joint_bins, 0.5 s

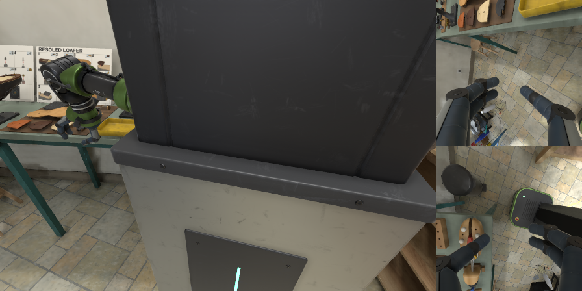R joints -40 -8 121 -11 -80 -162, 366 -6 982, -10 -5 -99, -93 -35 11, 60, tips 0 -39 137, 12 38 139, -12 38 139. L joints 80 -15 111 10 -95 20, 153 584 899, 3 62 -79, 23 -77 -60, 36, tips 0 27 145, 12 -25 146, -12 -26 146. Torso joints 750. Base. Camera -297 1 1265, 81 19 -56, 24 -97 2

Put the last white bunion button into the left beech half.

done
